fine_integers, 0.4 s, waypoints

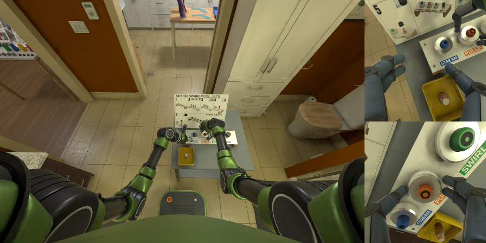R 574 -173 79, -4 -4 -100, -80 -60 6, 59, tips 0 -39 145, 12 37 146, -12 37 146. L 524 -9 167, 55 -18 -82, -45 -89 -11, 69, tips 0 44 146, 12 -43 147, -12 -43 147. Base. Camera 104 0 1005, 54 1 -84, 1 -100 0
57394,-17320,7948,27651,-13767,-365,5901,0,-3886,14469,1151,3734,14644,-1151,3717,14595,52411,-903,16687,28600,-7381,9401,6948,0,4399,14568,1151,-4254,14651,-1151,-4265,14676,0,0,0

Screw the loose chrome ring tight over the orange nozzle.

57465,-17284,8043,30895,646,23,6474,0,-4221,14518,1151,3972,14641,-1151,4021,14694,52397,-919,16723,28598,-7382,9407,6964,0,4428,14569,1151,-4292,14652,-1152,-4304,14678,-23,17,3
